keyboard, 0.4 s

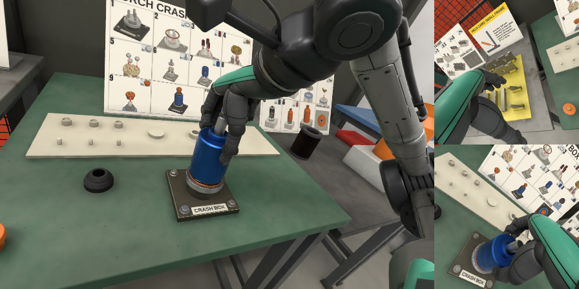R 44 161 276, 1 100 0, -35 0 94, 53, tips 14 11 125, 23 79 125, 7 79 125, -10 43 56, -22 42 51. L -251 -12 75, 0 100 0, 64 0 -77, 96, tips 15 12 123, 21 -106 124, 4 -106 125, -13 -107 122, -28 -104 102. Base. Head -42 14. Camera 273, 14 51 85, 96 -27 0

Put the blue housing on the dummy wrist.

R> d1 r1 z6 thumb -3 -26 3 index 1 14 1 middle 0 13 3
